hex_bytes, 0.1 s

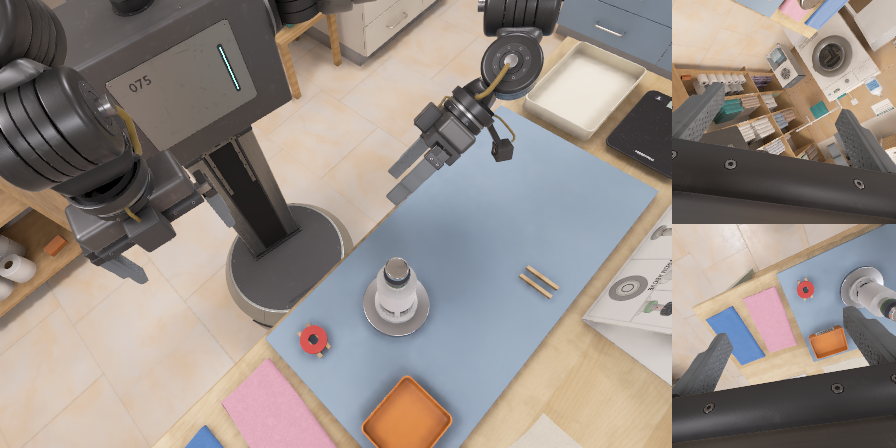R -237 412 196, 0 100 0, 82 0 57, 110. L 29 509 328, -72 56 -40, -6 -63 -77, 110. Base. Camera 840, -11 88 45, 99 12 0

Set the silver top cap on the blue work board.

8008008008008008000008298508D08E18228AA000800800800
